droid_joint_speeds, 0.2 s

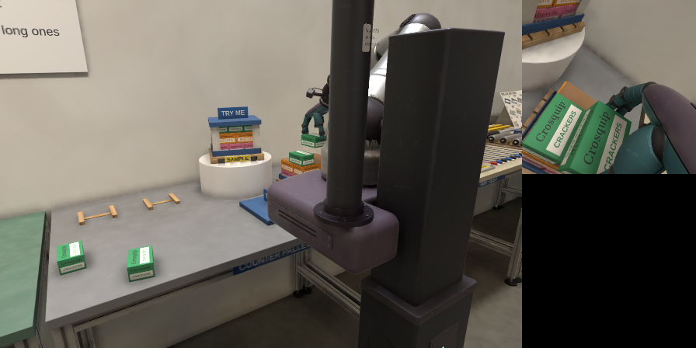R joints 73 59 60 78 -42 36 -14, 592 -330 1040, 0 0 -100, 100 -2 0, 82, tips 15 -3 125, 24 94 126, 6 94 126, -10 43 56, -22 42 51. Torso joints 758. Base. Camera -393 491 1275, 83 -48 -29, -51 -86 -3

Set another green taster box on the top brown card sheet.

[-0.08, 0.21, -0.14, -0.09, -0.05, -0.15, -0.07, 0.30, 0.000, 0.000, 0.000, 0.000, 0.000, 0.000, 0.000, 0.000, 0.000, 0.000, 0.000, 0.000, 0.000, 0.000, 0.000, 0.000, 0.000, 0.000, 0.00]
